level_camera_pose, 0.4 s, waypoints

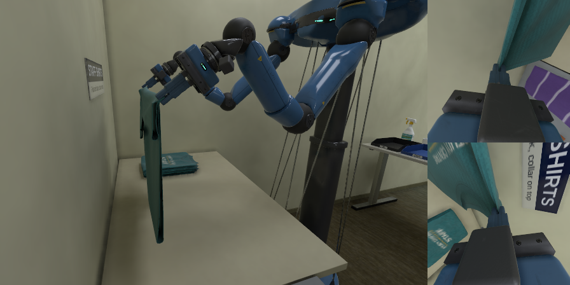R -330 39 1097, -74 62 -27, -58 -78 -21, 4. L -111 38 493, -74 62 -26, 58 79 21, 3. Base. Camera 571, 1 27 96, 100 -3 0
R417510524426562473442422479004 L472509373426562474558579521003 B500500500

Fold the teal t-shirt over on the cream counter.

R417510524426562473442422479000 L472509373426562474558579521000
